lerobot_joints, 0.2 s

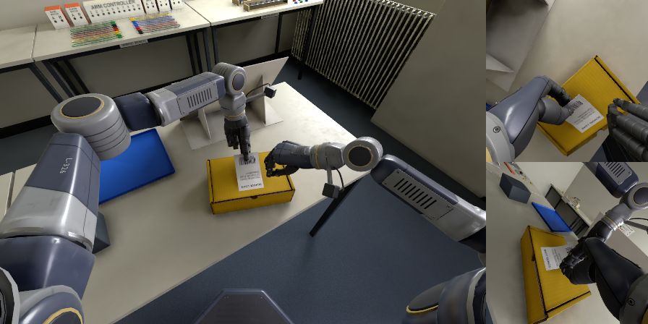R joints 65 65 -93 108 94 -44 -34, 449 -84 977, 14 31 -94, 39 85 34, 0, tips 15 46 122, 22 51 126, 6 49 125, -12 51 121, -27 53 109. L joints 6 88 -93 50 100 -86 48, 518 -10 967, -69 -13 -71, -72 2 70, 0, tips 15 -40 123, 23 -51 125, 6 -49 124, -10 -43 56, -22 -42 51. Torso joints 605. Base. Head 0 52. Camera 110 -1 1459, 62 0 -79, 0 -100 0
{"right_j1.pos": 64.6, "right_j2.pos": 65.2, "right_j3.pos": -92.7, "right_j4.pos": 107.6, "right_j5.pos": 93.7, "right_j6.pos": -43.8, "right_j7.pos": -34.0, "right_grip.pos": 0, "right_thumb_x.pos": 15.1, "right_thumb_y.pos": 46.2, "right_thumb_z.pos": 122.3, "right_index_x.pos": 22.2, "right_index_y.pos": 51.1, "right_index_z.pos": 125.7, "right_middle_x.pos": 5.8, "right_middle_y.pos": 49.4, "right_middle_z.pos": 124.8, "right_ring_x.pos": -12.2, "right_ring_y.pos": 51.2, "right_ring_z.pos": 121.4, "right_little_x.pos": -27.4, "right_little_y.pos": 52.8, "right_little_z.pos": 109.4, "left_j1.pos": 5.8, "left_j2.pos": 87.7, "left_j3.pos": -93.4, "left_j4.pos": 50.4, "left_j5.pos": 100.1, "left_j6.pos": -86.2, "left_j7.pos": 48.3, "left_grip.pos": 0, "left_thumb_x.pos": 15.0, "left_thumb_y.pos": -40.4, "left_thumb_z.pos": 123.2, "left_index_x.pos": 22.8, "left_index_y.pos": -50.5, "left_index_z.pos": 124.9, "left_middle_x.pos": 6.1, "left_middle_y.pos": -48.7, "left_middle_z.pos": 124.5, "left_ring_x.pos": -10.0, "left_ring_y.pos": -43.1, "left_ring_z.pos": 55.7, "left_little_x.pos": -21.8, "left_little_y.pos": -41.5, "left_little_z.pos": 50.6, "t1.pos": 604.5, "forward.pos": 0.0, "left.pos": 0.0, "turn_left.pos": 0.0, "pan.pos": 0.1, "tilt.pos": 51.6}

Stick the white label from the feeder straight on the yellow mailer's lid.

{"right_j1.pos": 59.9, "right_j2.pos": 63.9, "right_j3.pos": -94.9, "right_j4.pos": 107.8, "right_j5.pos": 86.4, "right_j6.pos": -39.9, "right_j7.pos": -27.3, "right_grip.pos": 0, "right_thumb_x.pos": 20.0, "right_thumb_y.pos": 76.5, "right_thumb_z.pos": 104.2, "right_index_x.pos": 18.9, "right_index_y.pos": 30.5, "right_index_z.pos": 115.4, "right_middle_x.pos": 5.2, "right_middle_y.pos": 40.0, "right_middle_z.pos": 119.8, "right_ring_x.pos": -12.2, "right_ring_y.pos": 51.7, "right_ring_z.pos": 121.4, "right_little_x.pos": -27.1, "right_little_y.pos": 52.8, "right_little_z.pos": 109.3, "left_j1.pos": 5.5, "left_j2.pos": 87.0, "left_j3.pos": -93.5, "left_j4.pos": 49.6, "left_j5.pos": 99.5, "left_j6.pos": -85.6, "left_j7.pos": 47.9, "left_grip.pos": 0, "left_thumb_x.pos": 18.1, "left_thumb_y.pos": -72.3, "left_thumb_z.pos": 106.3, "left_index_x.pos": 19.3, "left_index_y.pos": -35.3, "left_index_z.pos": 117.2, "left_middle_x.pos": 4.5, "left_middle_y.pos": -32.5, "left_middle_z.pos": 114.4, "left_ring_x.pos": -10.1, "left_ring_y.pos": -43.4, "left_ring_z.pos": 55.5, "left_little_x.pos": -21.1, "left_little_y.pos": -40.7, "left_little_z.pos": 51.2, "t1.pos": 604.6, "forward.pos": 0.1, "left.pos": 0.0, "turn_left.pos": 0.0, "pan.pos": 0.2, "tilt.pos": 51.5}
